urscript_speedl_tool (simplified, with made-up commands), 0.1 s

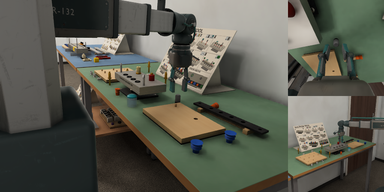R 134 247 845, -1 100 0, 96 1 28, 36. Base. Camera 1109, 1 32 95, 100 -2 0

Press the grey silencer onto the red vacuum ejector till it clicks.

speedl(in_tool([-0.001, 0.001, 0.030, 0.00, 0.00, 0.00]), a=5)
rq_move(158)
set_base([0.000, 0.000, 0.00])
